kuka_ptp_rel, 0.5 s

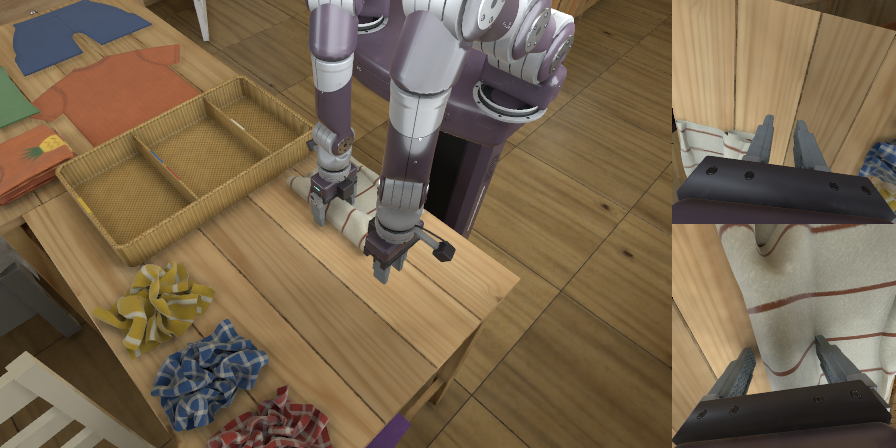R joints -36 35 62 84 39 0 -93, 286 -28 17, 0 0 -100, -100 2 0, 84. L joints 3 55 -9 133 32 0 -125, 369 205 116, 1 0 -100, 100 0 1, 30. Torso joints 810. Base. Camera 743 462 831, -42 -44 -79, -72 69 -1

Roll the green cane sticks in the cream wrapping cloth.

R: PTP_REL {A1 0.04, A2 -0.55, A3 1.07, A4 -0.74, A5 -0.07, A6 0.12, A7 0.03}
R: GRIP(73.9)
L: PTP_REL {A1 0.17, A2 -0.88, A3 1.77, A4 -0.83, A5 1.65, A6 -0.07, A7 -1.81}
